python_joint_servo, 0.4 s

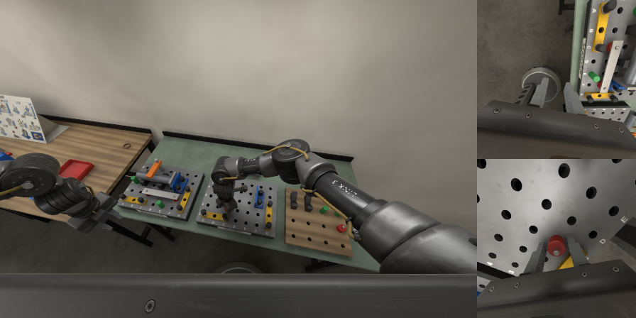R joints 68 -12 -114 67 -64 -12 47, 427 54 67, 0 0 -100, -83 -56 0, 42. L joints 88 78 -112 130 -71 -16 25, 309 449 227, 0 0 -100, 91 -42 0, 32. Torso joints 941. Base. Head 0 51. Camera 126 1 811, 63 0 -78, 0 -100 0
right.servo_j([1.186, -0.210, -1.995, 1.170, -1.115, -0.214, 0.816])
right.gripper.move(0.042)
left.servo_j([1.532, 1.364, -1.959, 2.274, -1.240, -0.277, 0.432])
left.gripper.move(0.032)
torso.move(0.941)
base.move(0.000, 0.000, 0.000)
head.move(0.001, 0.892)

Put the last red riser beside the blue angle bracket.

right.servo_j([1.280, -0.133, -1.911, 1.395, -1.223, -0.229, 0.933])
right.gripper.move(0.054)
left.servo_j([1.533, 1.362, -1.958, 2.276, -1.242, -0.278, 0.436])
